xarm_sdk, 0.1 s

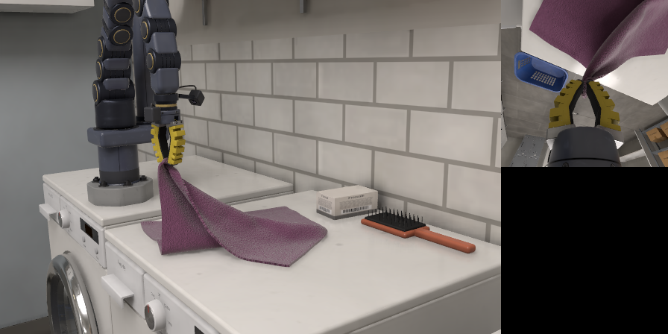R 413 -42 176, 0 0 -100, 94 35 0, 3. Camera 1329 -448 353, -83 53 -20, 54 84 -2
arm.set_servo_cartesian([413.1, -42.5, 175.5, -180.0, -0.3, 110.4])
arm.set_gripper_position(31)

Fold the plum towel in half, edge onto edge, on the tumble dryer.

arm.set_servo_cartesian([381.0, -39.9, 157.4, -179.9, -0.3, 119.9])
arm.set_gripper_position(53)
